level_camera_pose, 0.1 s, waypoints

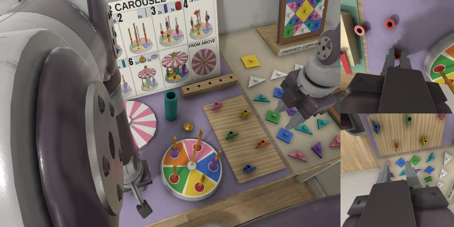R 283 498 292, 0 100 0, -32 0 95, 38. L -96 649 159, 0 100 0, 95 0 31, 16. Base. Camera 1469, 0 86 52, 100 0 0
R571625323500600500468500595038 L476662290500600500595500531016 B500500500

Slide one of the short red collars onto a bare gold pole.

R571625323500600500469500595038 L477649289500600500595500531000
